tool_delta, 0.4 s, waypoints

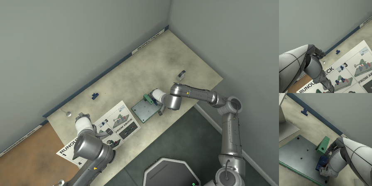R 83 1047 310, 0 100 -1, -63 1 78, 29, tips 13 19 133, 16 82 135, 7 47 80, -11 43 71. L -245 799 107, 0 100 0, 59 0 -81, 104, tips 9 10 133, 25 -112 135, 7 -113 135, -11 -113 131. Base. Camera 1118, -2 94 33, 100 2 0

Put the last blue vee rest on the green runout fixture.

R497496447500500499499t501500500i500500500m500500500r500500500 L500500499500500500500
